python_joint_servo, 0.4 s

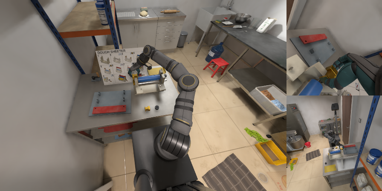R joints 38 69 82 68 -36 70 -68, 567 106 185, 10 0 -100, 0 100 0, 34, tips 12 15 104, 17 62 105, 3 62 106. Torso joints 583. Base. Head -11 55. Camera 11 145 704, 56 -11 -82, -19 -98 0
arm.servo_j([0.661, 1.202, 1.434, 1.186, -0.628, 1.218, -1.193])
arm.gripper.move(0.034)
arm.move_thumb(0.012, 0.015, 0.104)
arm.move_index(0.017, 0.062, 0.105)
arm.move_middle(0.003, 0.062, 0.106)
torso.move(0.583)
base.move(0.000, 0.000, 0.000)
head.move(-0.190, 0.961)

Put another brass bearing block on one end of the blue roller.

arm.servo_j([0.667, 1.219, 1.419, 1.206, -0.635, 1.191, -1.203])
arm.gripper.move(0.019)
arm.move_thumb(0.016, 0.049, 0.092)
arm.move_index(0.017, 0.039, 0.098)
arm.move_middle(0.004, 0.049, 0.101)
